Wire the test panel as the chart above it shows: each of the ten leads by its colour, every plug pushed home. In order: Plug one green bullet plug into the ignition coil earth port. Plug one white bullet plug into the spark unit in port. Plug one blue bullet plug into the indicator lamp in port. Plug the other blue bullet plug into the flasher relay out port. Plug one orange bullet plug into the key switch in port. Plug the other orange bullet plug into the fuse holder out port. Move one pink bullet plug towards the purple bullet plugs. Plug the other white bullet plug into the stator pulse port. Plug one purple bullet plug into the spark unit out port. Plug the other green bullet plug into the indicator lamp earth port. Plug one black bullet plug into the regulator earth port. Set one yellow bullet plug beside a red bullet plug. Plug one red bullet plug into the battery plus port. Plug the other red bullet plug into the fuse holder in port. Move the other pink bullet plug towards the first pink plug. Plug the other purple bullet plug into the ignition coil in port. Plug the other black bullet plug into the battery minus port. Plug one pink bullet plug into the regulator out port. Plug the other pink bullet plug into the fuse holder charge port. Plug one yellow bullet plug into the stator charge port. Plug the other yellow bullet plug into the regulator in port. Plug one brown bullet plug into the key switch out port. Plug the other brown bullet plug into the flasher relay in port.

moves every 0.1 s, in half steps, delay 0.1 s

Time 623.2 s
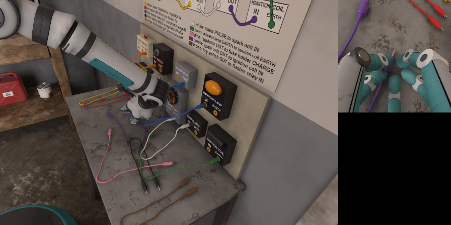C536 R471630426463573558592521532023t500481646i518495646m511515646r488516646l481494646e414526367

R498508499t500499500m501501500
R498506499
R498506499
R498506499
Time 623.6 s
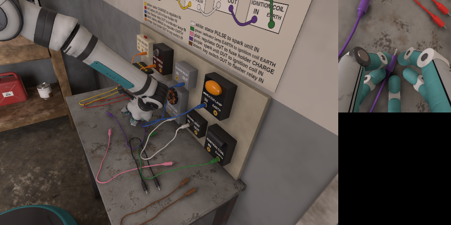C536 R471633426463573558592521532026t500479647i520494647m512517647r488517647l480493647e414527368

R498504499
R498504499
R498506499r499501500l499501500
R497508501
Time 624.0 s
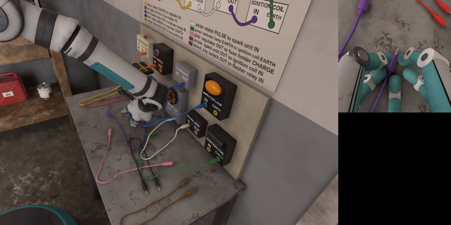C536 R471633426463573558592521532025t500479647i520494647m512517646r489516646l482493646e415527368

R497508501
Rr496503502l496502502
R496506501
Rr494504503l494502503
Rl493503503
Rr493504503l492503503
Rt500501500i498500500m499499500r495502503l495503503
R497508501t500505500i495502500m497496500r499498502l500503502
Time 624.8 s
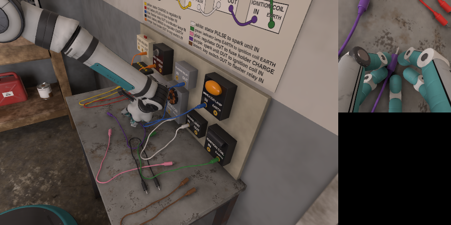C536 R471634426463573557592521532024t500479647i520494647m512517646r491515645l484493645e415528368

Ri494502500l501503502
R496508501t500505500i494502499m497496500r500498501l502503501
Rt500505500i495502500m497496500r500498502l497501502
Rt500505500i496501500m497496500r499497502l496501501
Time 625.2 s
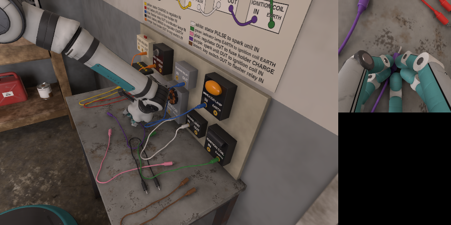C536 R471635426463573557592521532014t500485647i514496647m509513647r494512645l489494645e415528368

Rt500502499i498501499m499498499r498499501l499502501
Rt500506497i492502496m495493496r501495497l505504498
Rt500509495i488504493m492490493r504491494l510506495
Rt500510495i488504493m491489492r504490494l511506494
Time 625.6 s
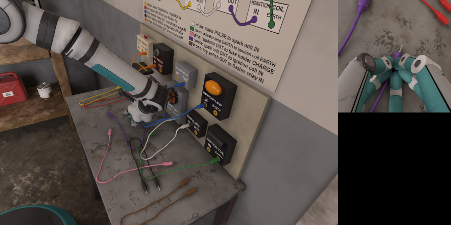C536 R471635426463573557592521532008t500488646i510497646m508510646r495510645l490495645e415528368

Rm492490493
hold
Rt500506497i493502496m494493495r502493496l507504496
Rt500507496i491503494m493491494r504491495l509505495
Rt500508496i490503494
hold
Rt500508495m493490493l510505494
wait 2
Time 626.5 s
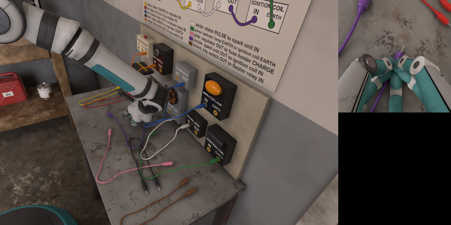C536 R471635426463573558592521532007t500489646i508498645m507509646r496510645l491496645e415528368

hold
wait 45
R496498501
hold
hold
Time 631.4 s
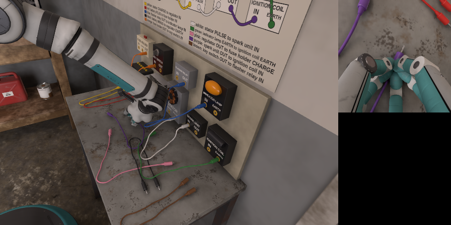C536 R471635426463573558592521532007t500489646i508498645m507509646r496510645l491496645e415528368

hold
hold
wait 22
R498496499t500507496i492503495m493492494r503492495l508504495
R500492500t500501498i499500498m497497497r499497498l502502498
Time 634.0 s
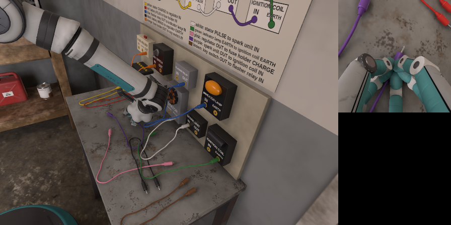C536 R471635426463573558592521532007t500489646i508498645m507509646r496510645l491496645e415528368

R498490499t500497500i505498501m501502500r496501501l496500501
R497490503t500492500i510497501m504506500r494505501l491499501
R494492504t500490500i512496501m506508500r491509501l487497501
R494494506t500491501i511497501m506508501r492510501l487497501
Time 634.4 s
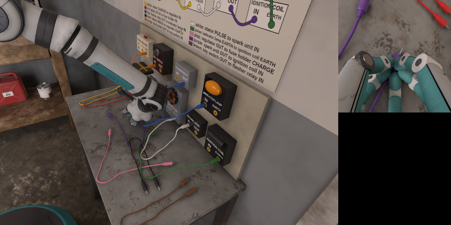C536 R471633426463573558592521532014t500485646i512496646m508512646r492512646l487495646e415527368

R493496508i507498501r496506501l493498501
R493496508r499502500l498499500
R493496508
R493494508
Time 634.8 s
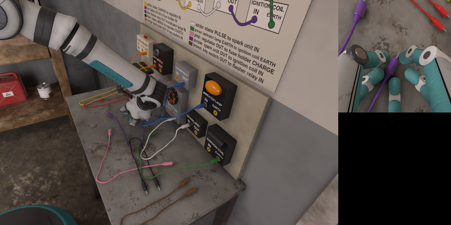C536 R470633428463573557592521532032t500476647i522493647m514519647r486520646l477493646e414527369

R494494506
R494494506502502501500
R496498505
R497502503
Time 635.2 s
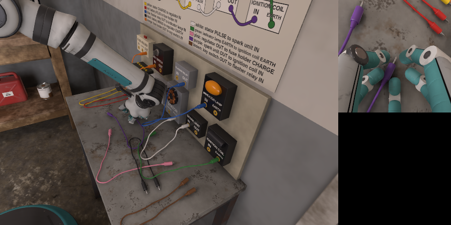C536 R468632430463573558592521532032t500476647i523493647m514519647r486520646l477492646e413526369

R500506500
R501506498
R499506497
R498506499r499500501l499501501
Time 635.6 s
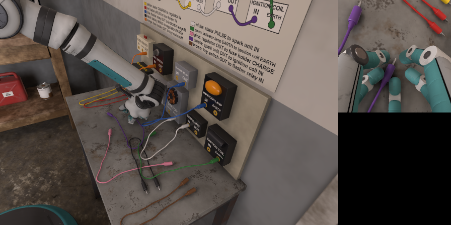C536 R468633430463572558592521532032t500476647i523493647m514519647r487519646l478492646e413526369

R498506499r498501502
Rr497501502l497502502
Rr496502502l495502502
Rr495502502l494503502
Rr494502503
R498504499r494503503l493503503
R499506497r493503503
R499506496t500504500i496501500m498497500r499499501l500503501
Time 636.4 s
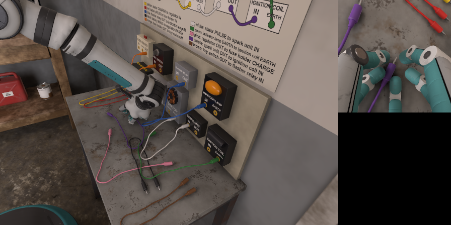C536 R469633430464573558592521532030t500476647i523493647m514519647r489518646l480492646e414527369

R499508496t500508500i493502500m496494500r501495501l504503501
R499508497t500508500i490503500m494491500r501496501l503503501
R496506499t500506500i494502500m496495500r500496501l497502501
Rt500505499i495502499m496495499r500495500
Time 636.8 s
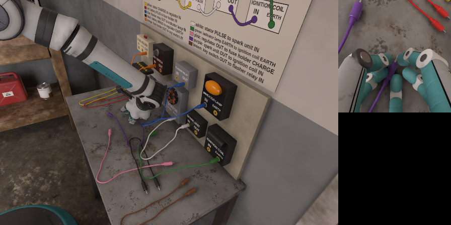C536 R469634430464573558592521532019t500483647i517494647m511515647r492515646l485492646e414527369

R496504501t500504498i495502497m497496497r500495498l503504498
Rt500506497i492503495m495493495r503491496l508506497
Rt500507495i489503493m493491493r505489493l512507494
Rt500506496
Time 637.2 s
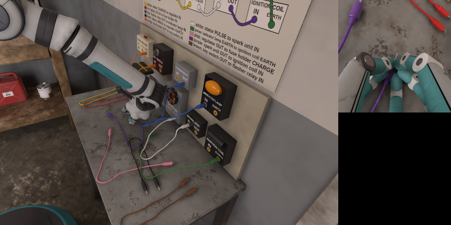C536 R469634430463573558592521532010t500488646i511496645m507509645r494513646l487492645e414527369

Ri492503495r503489494
R498498499l509507495
R498496499
R499492497
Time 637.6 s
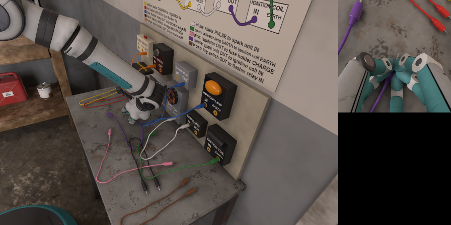C536 R469635430463573558592521532007t500489644i510497644m506508644r495513645l488492645e414527369

R499490497
R497490497
R496490499
R494488498
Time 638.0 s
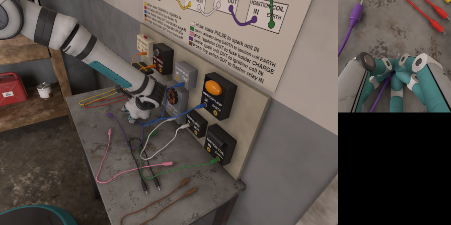C536 R469633429463572558592521532007t500489644i510497644m506508644r495513645l488492645e414526369

R494486498
R495486496
R495490496
hold
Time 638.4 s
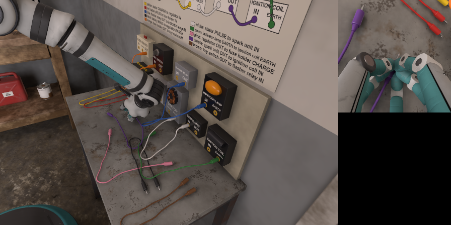C536 R468631429463573558592521532007t500489644i510497644m506508644r495513645l488492645e412525369

hold
R498498499
hold
R499496497
R496492492500506500500
R497486486500512500500
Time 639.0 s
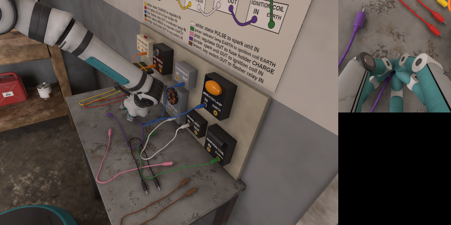C536 R468630429464572559593521531007t500489644i510497644m506508644r495513645l488492645e412524368

R497476478500518500500
R495468473500524500500
R494466470500528500500
R494466470502528501500
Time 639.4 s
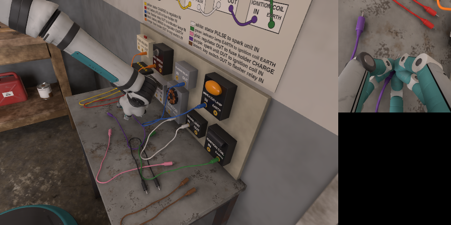C536 R467625424473572564596521516007t500489644i510497644m506508644r495513645l488492645e407518365

R493468472502526501500
R495468473499526502500
R496472471499526504500
R496478469501526504500
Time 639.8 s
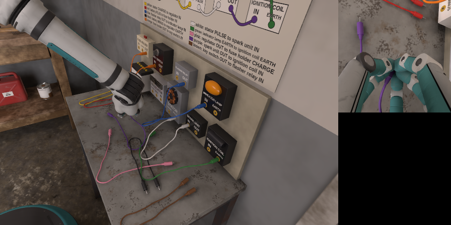C536 R467618418486572568597522496007t500489644i510497644m506508644r495513645l488492645e398510360

R498480465502526507500
R498480463502526507500
R500478464502526507500
R500478466499526508500
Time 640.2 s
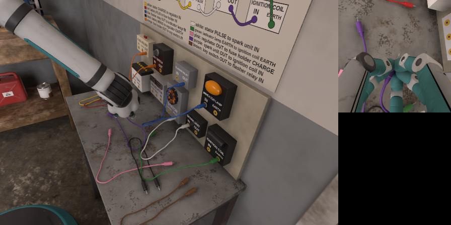C536 R467614411497571571593527477007t500489644i510497644m506508644r495513645l488492645e392505356

R500480466499526508500
R497482467502526507500
R497480467502526507500
R499478468501526509500
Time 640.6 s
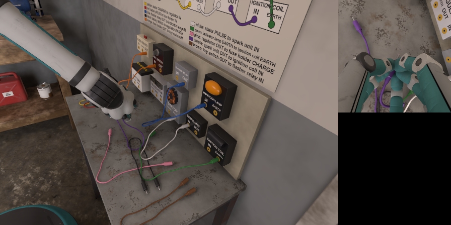C536 R467610403507570571585533459007t500489644i510497644m506508644r495513645l488492645e385502352

R500478466499526508500
R500480464500526506500
R505486462504526508500
R512492460507524511500
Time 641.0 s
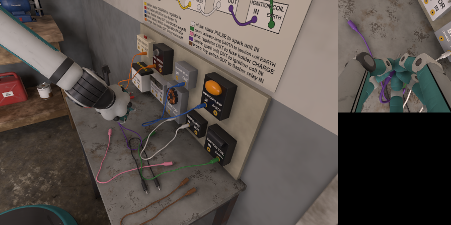C536 R467606396517571569573538444007t500489644i510497644m506508644r495513645l488492645e378499350

R517496459507524511500
R517498457507524511500
R516498457509524510500
R515498459509524510500
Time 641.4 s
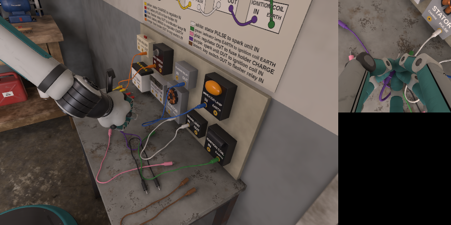C536 R471605387524568569558547434007t500489644i510497644m506508644r495513645l488492645e377498348

R515498459507524511500
R516496457507524511500
R516496457509524510500
R517498457509522510500
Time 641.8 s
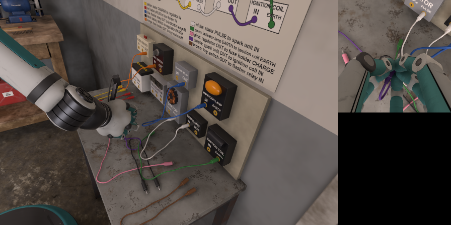C536 R475605377531566568541556428007t500489644i510497644m506508644r495513645l488492645e378499345

R527504461509520510500
R536512466511518510500
R543518469513516511500
R547520470516514510500
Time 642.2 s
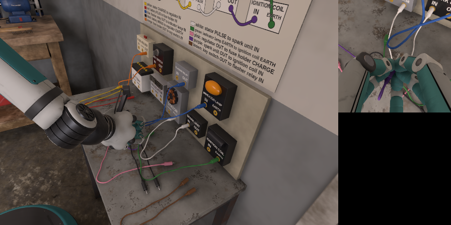C536 R482606369536563569526564428007t500489644i509497644m506508644r495513645l488492645e382501342

R547522470516512508500
R545522469514512509500
R545520469514514509500
R545520476514514509500
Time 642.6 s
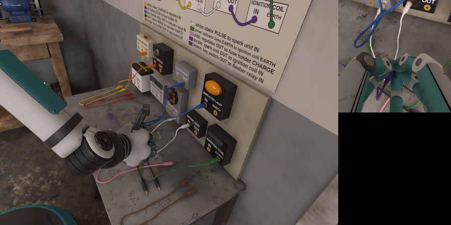C536 R493611362538558572514574434007t500489644i509497644m506508644r495513645l488492645e394507337

R543520499512506507500
R542520524509498503500
R541522538508496503500
R539520540508496503500
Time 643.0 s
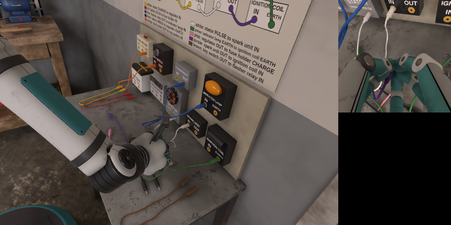C536 R503616364537553576508580440007t500489644i509497644m506508644r495513645l488492645e404515334

R540516538506498502500
R539512540503498503500
R538508543501500503500
R536504543502504501500
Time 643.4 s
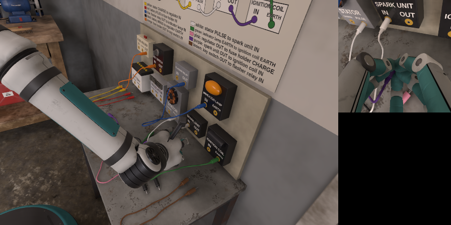C536 R512620373533552579507582443007t500489644i509497644m506508644r495513645l488492645e412523337

R535500538500504500500
R533500533
R526498522
R517496512
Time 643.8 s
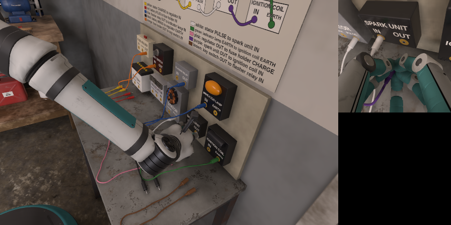C536 R520621381534552578506582443007t500489644i509497644m506508644r495513645l488492645e417527341

R507496505
hold
hold
hold
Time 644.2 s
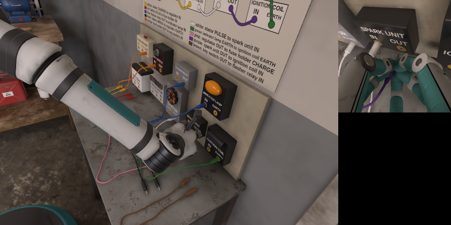C536 R522621382535552578506582443007t500489644i509497644m506508644r495513645l488492645e418529341

R499498502
R503498503501502496500
R505498504
R502500505503500497500
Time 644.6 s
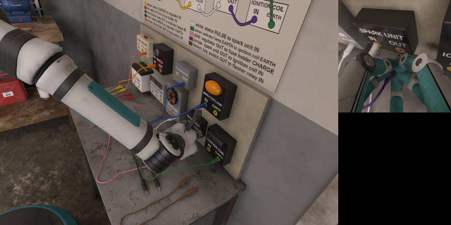C536 R523621382536551578506582444007t500489644i509497644m506508644r495513645l488492645e418529342

R501500504
R501498503
hold
R499496502
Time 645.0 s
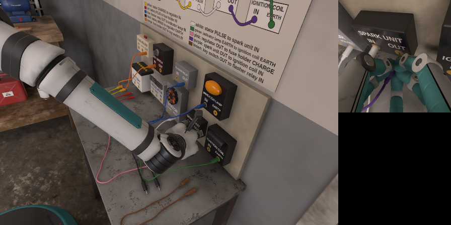C536 R523621383536549579507583445007t500489644i509497644m506508644r495513645l488492645e419530342

R501498503
R501498503
R503498503
R498496499r504489494
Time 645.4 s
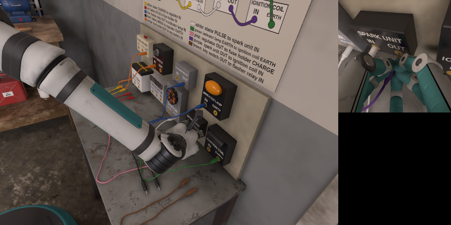C536 R524621383536549579507583445007t500489644i509497644m506508644r494513645l488493645e419530342

hold
Rt500505498
hold
hold
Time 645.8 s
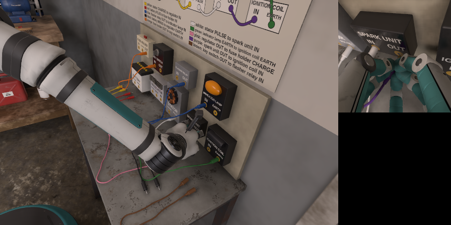C536 R524621383536549579507583445007t500490645i509497644m505508644r494513645l489493645e419530342

hold
R496498501
R494498500t500498502i504499503m502503503r496500502l497502502
R492496497t500498501i502499501m501502501r498498500l499503500
Rt500502499i497501498m498497498r502494497l505504497
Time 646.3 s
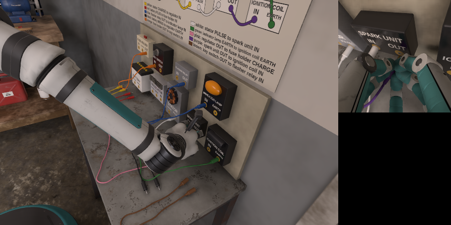C536 R523621383536549579507583445008t500489645i510497645m506508645r494513646l488493646e419530342

Rt500500501i500500501m501500501r501496500l502503500
Rt500499501r500496500
Rr500495499l502504500
hold
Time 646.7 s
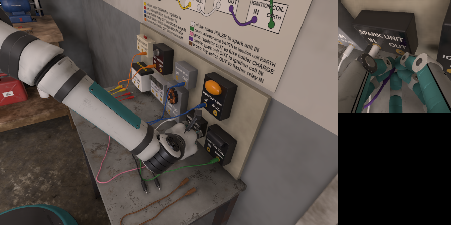C536 R523621383536549579507583445011t500488647i512496647m507510647r492513648l487494647e418529342

Rt500503500i498501500m499498500r500495499l504504499
R496498499t500506500i495502500m497496500r500496499l506504499
Ri494502500m496495500r500497499l507504499
Rt500507499i493502501m495494501l509505500
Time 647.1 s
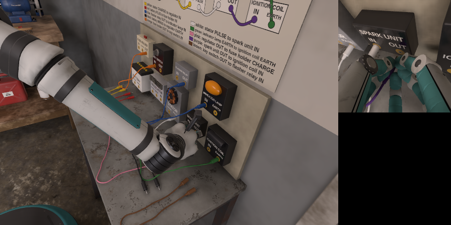C536 R523621383536549579507583445010t500489648i512496648m507510648r492513648l487494648e418529341

Rt500504498i492502500m495493500r502494497l510505499
Rt500509495i489503493m494491493r507488494l512505492
Rt500512493i484505489m492487489r510486492l516505488
Rt500513493i484505488m492486488r510486492l517505488
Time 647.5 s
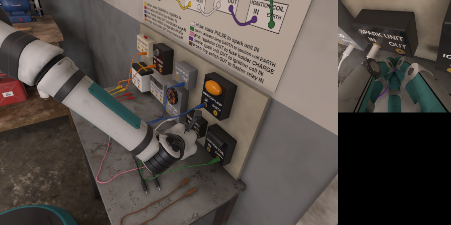C536 R523621382536549579507583445005t500491648i509497650m504508650r492510647l491498651e418529341

Rl516504489
hold
hold
hold
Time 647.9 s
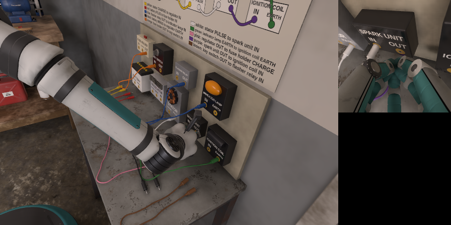C536 R523621382536549579507583445002t500492648i509498648m504507648r493509647l491498649e418529341

R494498498495498496500t500511494i485504490m492488491r509489492l515504490
R493500495491494495500t500507496i490503494m495492494r507492495l510503494
R490502492486490491500t500499498i498500497m501500497r502499498l501500497
R489504490483488488500t500500499i498500498m500499499r502498499l502500498
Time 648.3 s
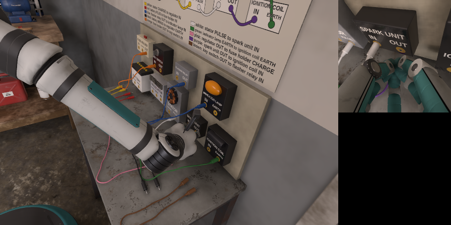C536 R522621382536551578510581442002t500492648i510498648m504507648r493509647l490498648e418529342

R489502490481488487500t500497499i501499498m502501499r500500499l499499498
R488504491481488489500t500495499i503498498m503504499r498503499l497498498
R487506495481488487500t500492500i506498499m505506499r497505499l494498499
R490506498479488486500
